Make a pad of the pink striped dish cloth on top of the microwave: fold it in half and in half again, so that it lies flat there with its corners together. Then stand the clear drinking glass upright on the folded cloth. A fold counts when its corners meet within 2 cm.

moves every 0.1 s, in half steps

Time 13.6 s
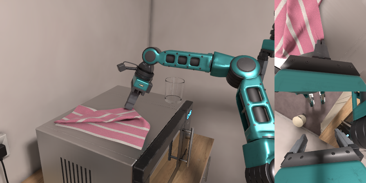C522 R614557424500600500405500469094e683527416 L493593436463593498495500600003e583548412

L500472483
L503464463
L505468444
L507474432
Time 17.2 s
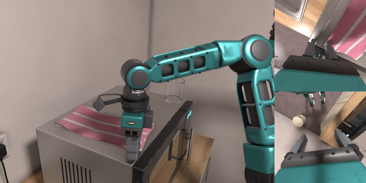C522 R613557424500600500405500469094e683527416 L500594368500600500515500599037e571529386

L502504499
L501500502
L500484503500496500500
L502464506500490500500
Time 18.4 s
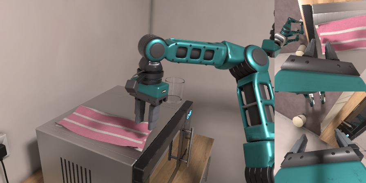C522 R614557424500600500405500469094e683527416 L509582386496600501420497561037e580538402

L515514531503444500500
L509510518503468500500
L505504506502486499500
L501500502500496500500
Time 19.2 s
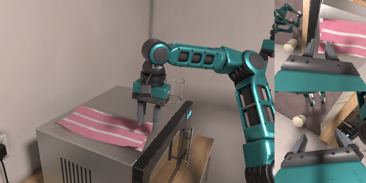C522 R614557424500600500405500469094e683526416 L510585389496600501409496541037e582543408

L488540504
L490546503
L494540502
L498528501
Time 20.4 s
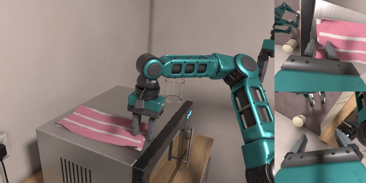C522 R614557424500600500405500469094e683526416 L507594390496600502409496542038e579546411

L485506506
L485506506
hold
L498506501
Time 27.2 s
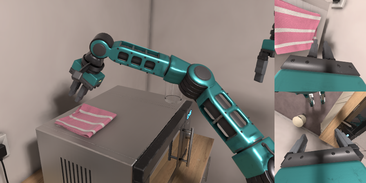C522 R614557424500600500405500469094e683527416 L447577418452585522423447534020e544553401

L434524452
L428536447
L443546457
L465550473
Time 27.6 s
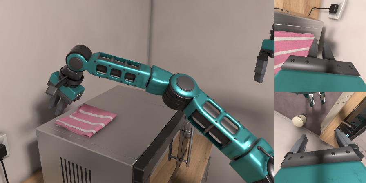C522 R613557424500600500405500469094e683527416 L434585408452585522422447534020e532558392

L488538487
L503526490e513494510
L507518492
L506512495
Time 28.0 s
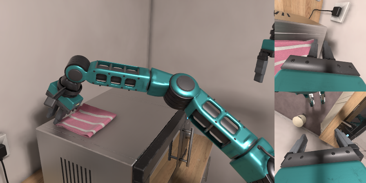C522 R614557424500600500405500469094e683526416 L434591406452585522423447534020e532558394

hold
hold
L501488502
L504470502
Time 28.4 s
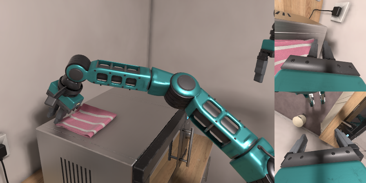C522 R613557424500600500405500469094e683526416 L434589406452585522423447534020e533558394

L519452506
L531446512
L532456513
L524474509
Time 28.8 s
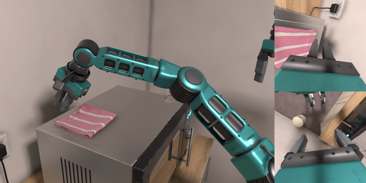C522 R614557424500600500405500469094e683526416 L440579408452585522423447534020e537553394

L512488503
hold
hold
hold
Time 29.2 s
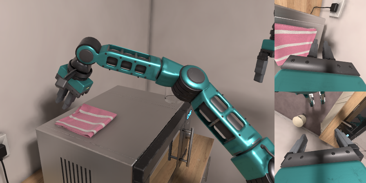C522 R614557424500600500405500469094e683526416 L441578409452585522423447534020e538552395

hold
Le504490492
Le505484486
L512496506496510501540
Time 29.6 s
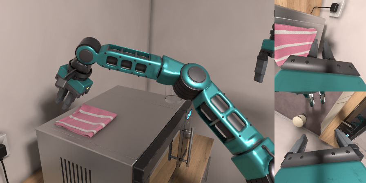C522 R614557424500600500405500469094e683526416 L441578409452585522423447535020e539551394

L539486519487530502540
L567476533478554504540
L589468543471574504540
L603466548468584507540
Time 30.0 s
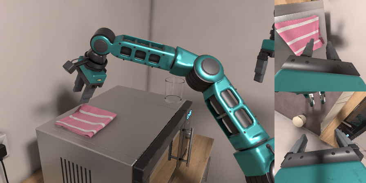C522 R614557424500600500405500469094e683526416 L457573417460588527450455574048e548545396

L609468549472588509540
L611470549474590509540
L613474551477592512533
L615478554480592513500e572472493
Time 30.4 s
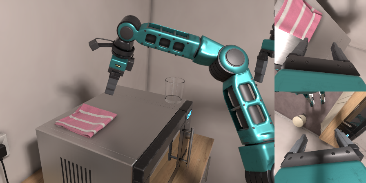C522 R614557424500600500405500469094e683526416 L482567428473591533514470594084e564538398

L616480556484592515500e569474489
L617484553488590514500e569480489
L617490553491588514500e567484490
L618496554495586516500e566488488
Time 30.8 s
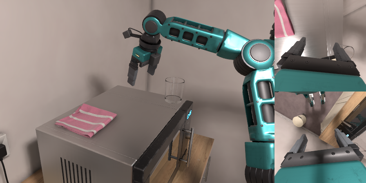C522 R614557424500600500405500469094e683526416 L508563441487591538574484565094e580533396

L618500554498582517500e566494488
L618504554499580518500e563496488
L616510556502578519500
L599514546504564515500
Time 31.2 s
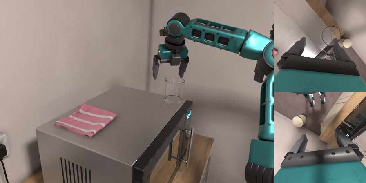C522 R614557424500600500405500469094e683526416 L534565453498591542599497511094e595532393

L567510530504542509500e526494481
L534506515501522504500e506490478
L511502504
hold
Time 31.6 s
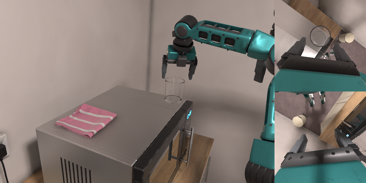C522 R614557424500600500405500469094e683527416 L540566456501590543600500496094e599531390

L501500502502500499500
L500500500
hold
hold
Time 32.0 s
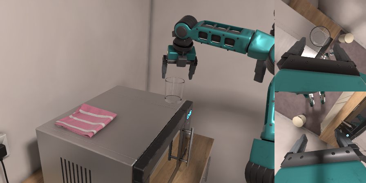C522 R614557424500600500405500469094e683527416 L540566456502590544600500496094e598531390

L498514507
L498530514
L498544521e500506513
L499552526e497506512
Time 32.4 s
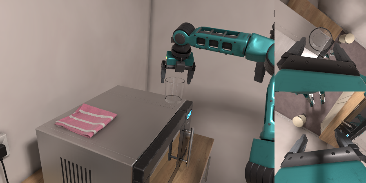C522 R614557424500600500405500469094e683526416 L540574459502590544600500496094e598532392

L500554527e493504510
L502552526e493506510
L500542520e496506511
L500528513
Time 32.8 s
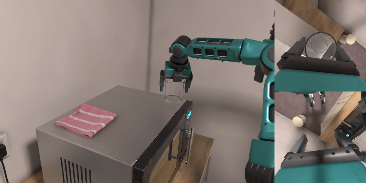C522 R614557424500600500405500469094e683527416 L540584465502590544600500496094e597534395

L500514507
hold
hold
hold
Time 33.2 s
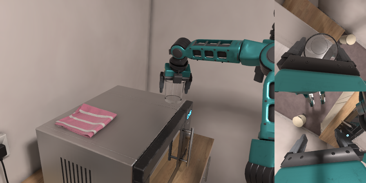C522 R614557424500600500405500469094e683526416 L540585465502590544600500496094e597534395

L499498498500500500460
L499500498500500500460
L500500500500500500460
hold
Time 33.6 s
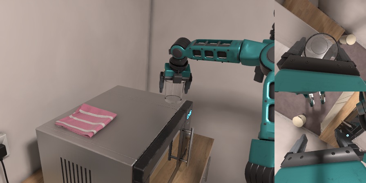C522 R614557424500600500405500469094e683526416 L540585465502590544600500496094e597534395

hold
hold
L500500500500500500460
L500500500500500500460
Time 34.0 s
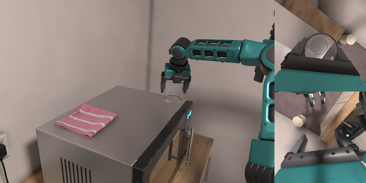C522 R614557424500600500405500469094e683526416 L540585465502590544600500496084e597534395

L500500500500500500490
L500500500500500500490
L500500500500500500490
hold
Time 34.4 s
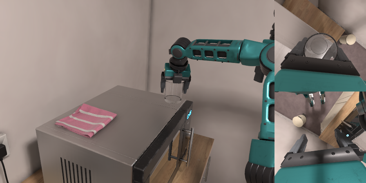C522 R614557424500600500405500469094e683526416 L540585465502590544600500496084e597534395

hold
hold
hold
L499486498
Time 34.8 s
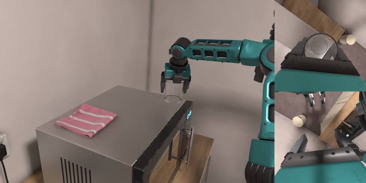C522 R614557424500600500405500469094e683526416 L540585465502590544600500496084e597534395

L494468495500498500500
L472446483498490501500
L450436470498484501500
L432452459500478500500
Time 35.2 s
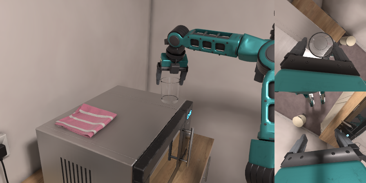C522 R614557424500600500405500469094e683526416 L533573460498590543600500505086e594533394

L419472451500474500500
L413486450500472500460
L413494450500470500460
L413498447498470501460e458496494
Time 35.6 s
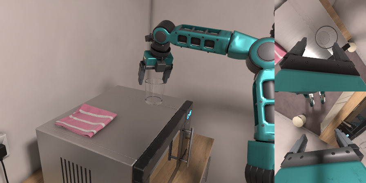C522 R614557424500600500405500469094e683526416 L514570449489590541596500527088e586531393

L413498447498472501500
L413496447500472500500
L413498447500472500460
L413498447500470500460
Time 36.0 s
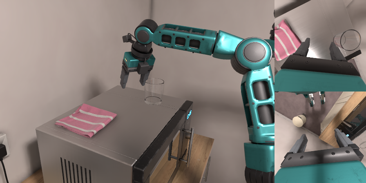C522 R614557424500600500405500469094e683527416 L494570437480591538588500547064e575531391

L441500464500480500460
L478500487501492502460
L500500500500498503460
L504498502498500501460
